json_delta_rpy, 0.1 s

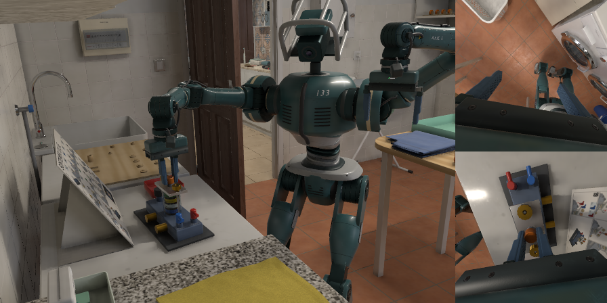R 609 -215 999, 0 0 -100, 89 -45 0, 22. L 318 313 1157, 0 0 -100, 0 -100 0, 110. Base. Camera 1408 499 1411, -80 -52 -30, -53 85 -5

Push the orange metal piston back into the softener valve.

{"right": {"position": {"x": 0.4, "y": 0.1, "z": 1.7}, "grip": 0.12}}
